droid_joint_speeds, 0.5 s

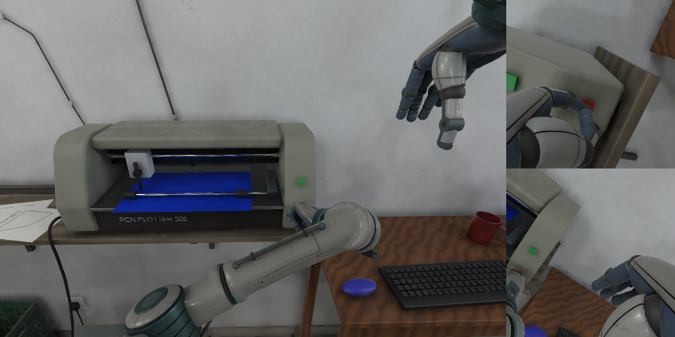R joints 170 21 39 69 -11 -95 50, 516 -149 387, 0 0 -100, 100 7 0, 93, tips 15 -10 122, 21 103 119, 4 105 123, -13 105 119, -28 101 98. L joints 76 3 116 76 -41 136 170, 644 5 55, 16 51 -85, -98 -5 -21, 0, tips 33 -78 95, 28 -106 116, 5 -29 74, -8 -26 68, -19 -28 64. Torso joints 779. Camera 139 17 486, 88 17 -44, 19 -98 0

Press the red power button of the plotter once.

[0.02, 0.02, 0.00, 0.05, -0.02, 0.02, 0.01, 0.00, 0.000, 0.000, 0.000, 0.000, 0.000, 0.000, 0.000, 0.000, 0.000, 0.000, 0.000, 0.000, 0.000, 0.000, 0.000, 0.15, 0.16, -0.24, 0.47, -0.21, 0.70, -0.25, 1.00, 0.000, 0.000, 0.000, -0.001, 0.004, 0.002, 0.000, 0.000, 0.000, 0.000, 0.000, 0.000, 0.000, 0.000, 0.000, 0.006]
